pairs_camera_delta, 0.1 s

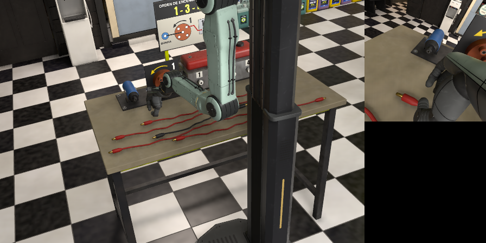R -146 -40 1942, -18 88 44, -37 -48 79, 15, tips 23 32 129, 23 81 130, 8 52 89, -13 48 80. Base. Camera 1074, -9 -83 -55

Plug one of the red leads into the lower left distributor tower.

position x=+0 y=+3 z=+2 rotation rx=+0.3 ry=+0.1 rz=-0.2 grip=+1 thumb thumb_x=+0 thumb_y=+0 thumb_z=+0 index index_x=+0 index_y=-1 index_z=-1 middle middle_x=+0 middle_y=+0 middle_z=-1 ring ring_x=+0 ring_y=+0 ring_z=+0 | base forward=+0 left=+0 turn_left=+0.0
